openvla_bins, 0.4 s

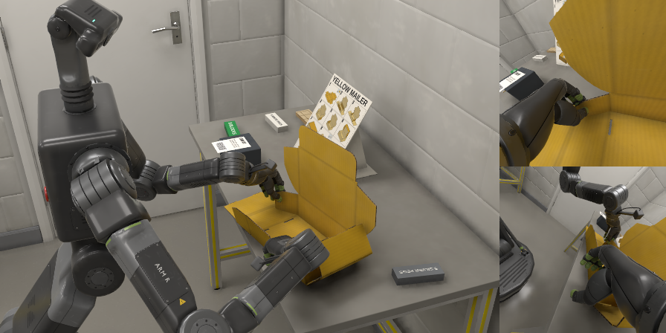R 63 254 1397, -4 74 67, -33 -64 69, 58, tips 15 10 124, 21 83 125, 4 83 126, -12 85 122, -27 86 109. L 86 93 1698, 43 79 44, -35 59 -73, 0, tips 15 -46 122, 21 -56 124, 4 -60 123, -13 -55 122, -28 -57 110. Base. Camera 1802, -3 -86 -51

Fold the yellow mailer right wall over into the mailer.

140 102 99 129 123 127 154 128 128 128 128 128 128 128 128 128 128 128 128 128 128 128 128 128 128 128 128 128 0 128 128 128 128 128 128 128 128 128 128 128 128 128 128 128 128 128 128
